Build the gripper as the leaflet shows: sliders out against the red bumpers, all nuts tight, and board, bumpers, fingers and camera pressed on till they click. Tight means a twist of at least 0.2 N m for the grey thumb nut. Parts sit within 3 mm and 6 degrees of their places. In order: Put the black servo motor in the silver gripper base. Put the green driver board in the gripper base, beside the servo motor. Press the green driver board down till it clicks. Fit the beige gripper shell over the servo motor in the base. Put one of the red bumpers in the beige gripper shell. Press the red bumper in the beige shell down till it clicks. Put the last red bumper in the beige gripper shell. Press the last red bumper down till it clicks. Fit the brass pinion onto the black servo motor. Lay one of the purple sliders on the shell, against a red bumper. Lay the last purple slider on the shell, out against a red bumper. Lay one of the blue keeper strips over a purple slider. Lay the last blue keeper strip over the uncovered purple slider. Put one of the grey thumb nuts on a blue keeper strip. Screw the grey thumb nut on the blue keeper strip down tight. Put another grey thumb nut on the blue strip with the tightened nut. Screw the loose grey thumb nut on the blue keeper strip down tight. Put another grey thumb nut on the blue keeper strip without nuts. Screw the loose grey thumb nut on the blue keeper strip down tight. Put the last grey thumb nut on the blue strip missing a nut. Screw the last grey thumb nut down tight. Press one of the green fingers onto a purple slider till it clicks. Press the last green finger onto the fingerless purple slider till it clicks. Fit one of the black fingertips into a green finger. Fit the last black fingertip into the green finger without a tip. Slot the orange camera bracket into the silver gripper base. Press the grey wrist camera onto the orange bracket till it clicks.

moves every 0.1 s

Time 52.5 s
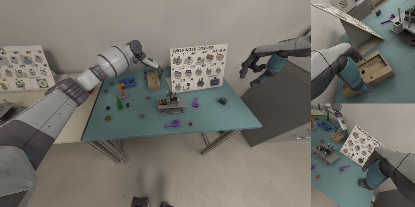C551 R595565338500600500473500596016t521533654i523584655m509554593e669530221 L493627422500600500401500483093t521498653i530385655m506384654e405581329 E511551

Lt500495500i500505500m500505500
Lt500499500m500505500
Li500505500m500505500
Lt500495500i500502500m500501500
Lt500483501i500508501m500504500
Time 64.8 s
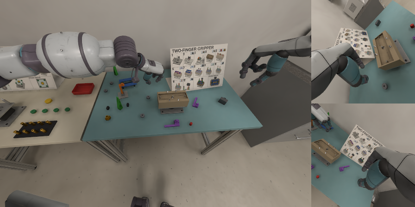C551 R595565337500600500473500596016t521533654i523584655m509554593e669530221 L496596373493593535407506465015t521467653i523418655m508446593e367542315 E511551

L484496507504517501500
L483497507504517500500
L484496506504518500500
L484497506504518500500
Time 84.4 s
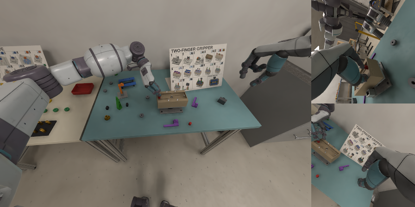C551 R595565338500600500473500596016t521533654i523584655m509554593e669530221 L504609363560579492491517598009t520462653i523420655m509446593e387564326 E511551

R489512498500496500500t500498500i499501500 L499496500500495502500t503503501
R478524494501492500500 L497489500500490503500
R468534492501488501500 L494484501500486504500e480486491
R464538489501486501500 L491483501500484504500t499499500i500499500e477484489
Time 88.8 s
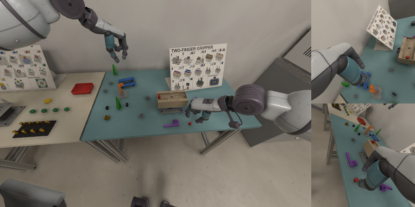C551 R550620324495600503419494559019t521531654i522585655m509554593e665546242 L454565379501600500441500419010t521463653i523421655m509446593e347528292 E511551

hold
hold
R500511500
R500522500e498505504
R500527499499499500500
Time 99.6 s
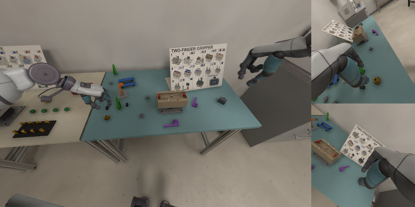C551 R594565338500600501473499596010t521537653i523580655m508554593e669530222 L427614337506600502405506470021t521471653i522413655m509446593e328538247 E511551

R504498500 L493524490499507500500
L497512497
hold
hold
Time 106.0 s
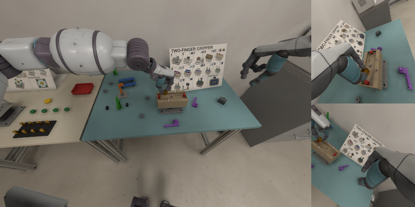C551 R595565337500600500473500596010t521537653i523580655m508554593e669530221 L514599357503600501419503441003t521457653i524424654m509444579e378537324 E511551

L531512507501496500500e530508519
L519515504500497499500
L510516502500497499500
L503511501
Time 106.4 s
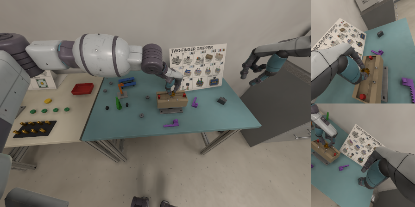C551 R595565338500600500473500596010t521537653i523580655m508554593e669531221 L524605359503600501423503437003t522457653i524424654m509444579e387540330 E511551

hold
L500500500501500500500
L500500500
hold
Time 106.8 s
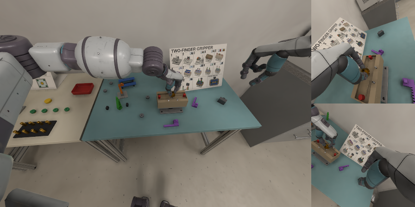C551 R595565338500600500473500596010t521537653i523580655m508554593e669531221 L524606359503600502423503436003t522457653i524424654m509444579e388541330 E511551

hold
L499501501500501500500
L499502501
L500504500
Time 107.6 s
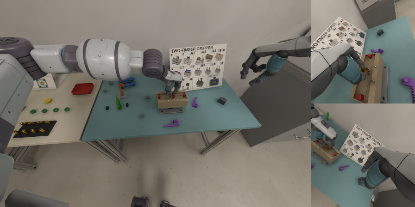C551 R595565338500600500473500596010t521537653i523580655m508554593e669531221 L524608359503600502422503437003t521457653i524424654m509444579e388543330 E511551

hold
hold
hold
L500502500
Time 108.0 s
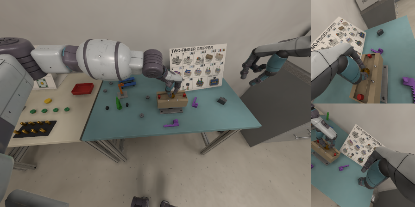C551 R595565338500600500473500596010t521537653i523580655m508554593e669531221 L524609359503600502422503437003t523457653i524424654m509444579e388543330 E511551

L500504500
L500504500
L500503500
hold
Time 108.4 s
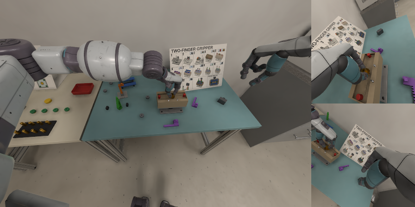C551 R595565338500600500473500596010t521537653i523580655m508554593e669531221 L524610359503600502422503437003t523457653i524424654m509444579e388544330 E511551

hold
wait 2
Rt500495501i499507501
Rt499480503i498523502
Rt500467502i498540500
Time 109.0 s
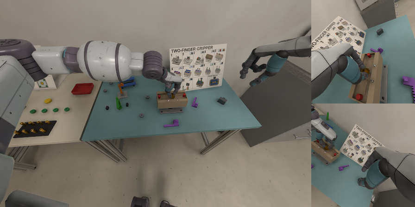C551 R595565338500600500473500596020t521531655i522587657m508554593e669531221 L524610359503600502422503437003t523457653i524424654m509444579e388544330 E511551

Rt500457498i499541497
Rt501468496i500528495
Rt501481496
Rt500493498
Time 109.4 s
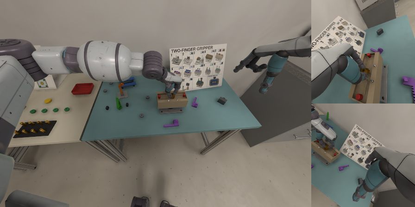C551 R595565338500600500473500596082t521489653i521628653m508554593e669531221 L524610359503600502422503437003t523457653i524424654m509444579e388544330 E511551

Rt500497499
R499502501500499500500t499505501i500498501 L500501500t501493498i501506498
R493512506500495500500t500509501i500495502 Lt500498499i500502499
R487525511500491500500t500512501i500492502 Lt500501500i500499500
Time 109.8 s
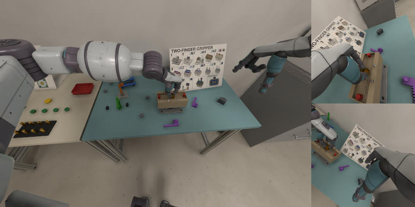C551 R594566338500600500470500596079t521492653i521628653m508554593e669531222 L524610359503600502422503437003t522457653i524423654m509444579e388544330 E511551

R481537516501487500500t500512500i500490501
R478542519501485501500t500511500i500490500 Lt500501500i500499500
R477545520501484501500t500511500i500493499 Lt500501500
R477546520501484501500t500510499i500493499 L499498501t500503500i499497500
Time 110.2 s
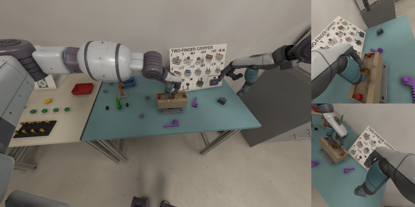C551 R585582345500600501452499588058t521506653i521614655m508554593e668535232 L524610359503600502422503437006t522459653i524422654m509444579e388544330 E511551

R478546520502484501500t501510494i500492500e494512527 L493487502500499500500t500505500i499496500
R478546519502484501500t502511485i500490496e493512529 L485474505500498500500m500500501e487483493
R478546519501484501500t502511482i501489491 L472467508500496500500t500504500m500501506e478478487
R478546518501484502500t501506487i502490486 L462465511500496501500m500500507e469479481
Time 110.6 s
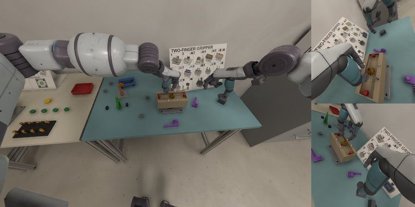C551 R576601353498600502434498575037t523521640i522601651m508554593e664540244 L518602361503600502424503435012t522464653i523418654m509444580e382538327 E511551

R480546517501484502500t501506493i503491484 L455468513499495501500t499502500m500500507e464483476
R483545515501485501500t500507497i502491489 L454470514499495500500m500500503e465485474
R487540511501487501500t500510499i501490495 L453471515499495500500m500502506
R491533507501490501500t500506499i501490499 L453472514499495501500
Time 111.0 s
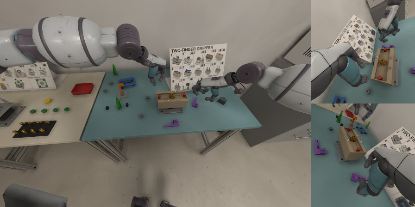C551 R569618359496600502419496559022t524529633i525589635m508554593e660548255 L500589366503600502429503430014t521466653i523418654m509445587e369532316 E511551

R496518504501494501500t500505500i500495500 L452472514499495501500m500501505
Rt500501500i500496500 L453473514499495501500e473491473
R500500500 L452474514499495501500e475491473
Rt500501500 L452474515499495501500e476492473
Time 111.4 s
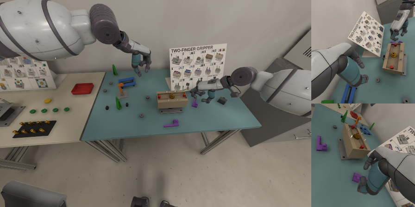C551 R568623360495600503416494555015t524533633i526582635m508554593e659551257 L480578372502600501434502425013t521466653i523418654m509446592e357529305 E511551

Rt500499500i500498500 L451475515499495501500m499499501e477495473
Rt501501499i501496499m501500498 L452476515499495501500e480496475
Rt500501500i500500499m501500500 L455477514499495501500
R500499500i500501500 L461479512500496501500
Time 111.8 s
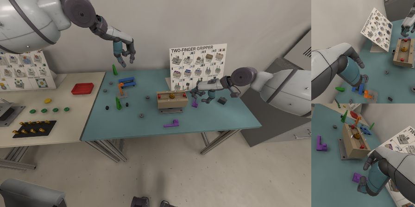C551 R568623360495600503416494555013t524534633i526579635m509554592e659551256 L461568377501600500439501421014t521466653i523418654m508446593e349527294 E511551

Rm500500501 L475488507500497501500
hold
L500500501
hold
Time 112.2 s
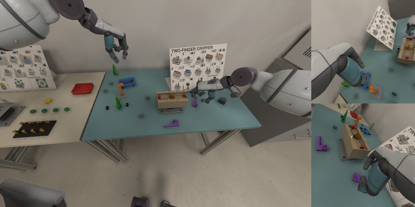C551 R568623360495600503416494555013t524535633i526581635m509554593e659551257 L454565379501600500441501419014t521466653i523418654m508445593e347528292 E511551

hold
R500510500
R500521500
R501527500
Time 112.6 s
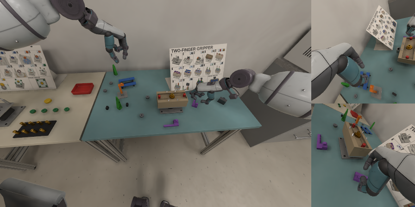C551 R568627360495600502416494555013t524535633i526581635m509554593e659553257 L454565379501600500441501419014t521466653i523418654m508445593e347528292 E511551

R501524500
R501519500e498504502
R500513499
R500506500
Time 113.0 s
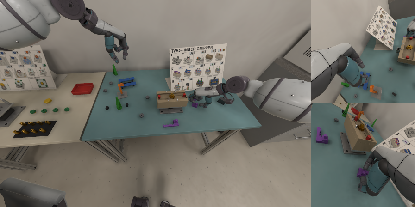C551 R568635360495600502416494555013t524535633i526581635m509554593e658555258 L454565379501600500441501419014t521466653i523418654m508445593e347528292 E511551

hold
hold
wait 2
Rt500504500i500497500
Rt500505500i500495500
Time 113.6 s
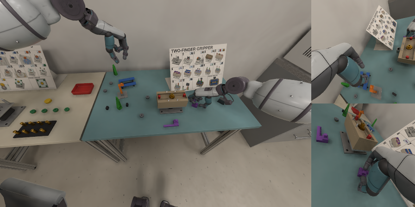C551 R568636360495600503416494555012t524535633i526581635m509554593e658556258 L454565379501600500441500419014t521466653i523418654m508445593e347528292 E511551

hold
Ri500495500
Ri501495500
Rt500501500i501495500
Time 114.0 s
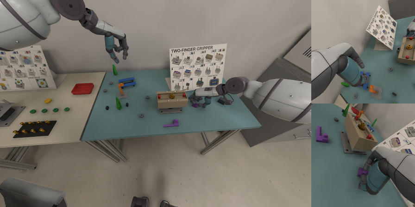C551 R568636360495600503416494555005t524540633i527575635m509554593e658556258 L454565379501600500441500419014t521466653i523418654m508445593e347528292 E511551

Rt500503500i501495500
Rt500499500i500499500
Rt500503498i500496498m500500499
Rt501508496i501493495m500499496
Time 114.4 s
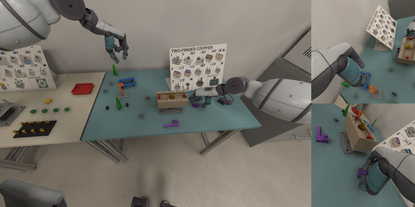C551 R568636360495600503416494555004t524539634i527572636m509554593e658556258 L454565379501600500441501419014t521466653i523418654m508445593e347528292 E511551

Rt502511495i502490494
Rm500500496
R499499500t501513495i502489495m500500496
R499496500m500500496
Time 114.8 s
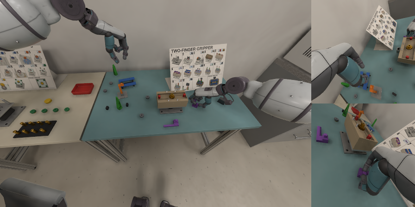C551 R568636360495600503416494555003t524540634i527572635m509554588e658556258 L454565379501600500441500419014t521466653i523418654m508445593e347528292 E511551

R500492500m500500496
R501488500
R500484499t502512494m500500496
R500481500
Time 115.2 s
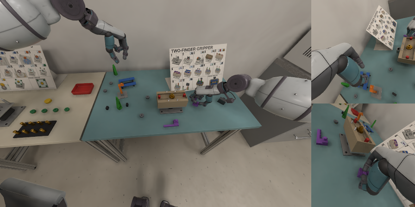C551 R568631360495600503416494555003t524540634i527572636m509554583e658554257 L454565379501600500441500419014t521466653i523418654m508445593e347528292 E511551

R500484500m500500496
R500491500
R500498500m500501498
hold
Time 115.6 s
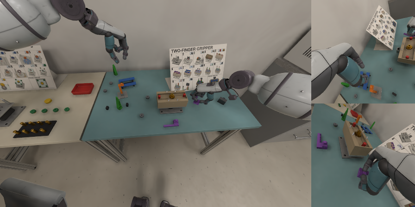C551 R568627360495600503416494555003t524540634i527572636m509554579e659553257 L454565379501600500441501419014t521466653i523418654m508445593e347528292 E511551

hold
R498485500500506499500
R495470500500511499500e504482497
R487457499500515499500
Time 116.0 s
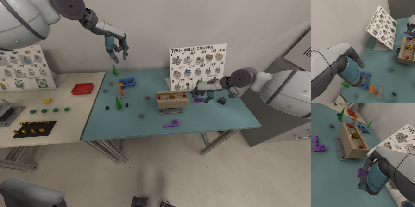C551 R567621360496600503421495561003t524540634i527572636m509555579e659550256 L454565379501600500441500419014t521466653i523418654m508445593e347528291 E511551

R478457498500517500500
R470458499500519500500
R464464499500519500500
R459470499500519499500e487486527
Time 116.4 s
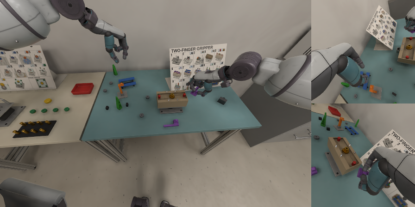C551 R557605359497600503438496579003t524540634i527572636m509555579e658543260 L454565379501600500441500419014t521466653i523418654m508445593e347528292 E511551

R455475499500519499500
R452480499500519500500
R450485498500519500500
R449491498499519500500e468497547
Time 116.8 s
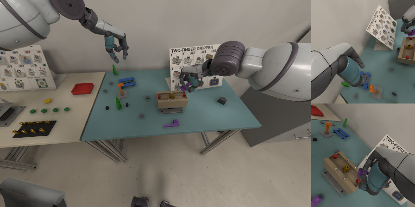C551 R538596358498600503461496592003t524540634i527572636m509555579e650540274 L454565379501600500441500419014t521466653i523418654m508445593e347528292 E511551

R448497498499518499500e461498551
R451505499500517499500e460502548
R456511498500516499500e460507543
R467517498500514499500e465510534
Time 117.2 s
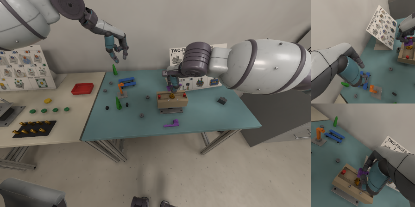C551 R519597357499600503485497599003t524540634i527572636m509555579e634541293 L454565379500600500441500419014t521466653i523418654m508445593e347528292 E511551

R477519499500512499500e472512525
R488520499500509500500e481512515
R494517500500507500500
R498512499
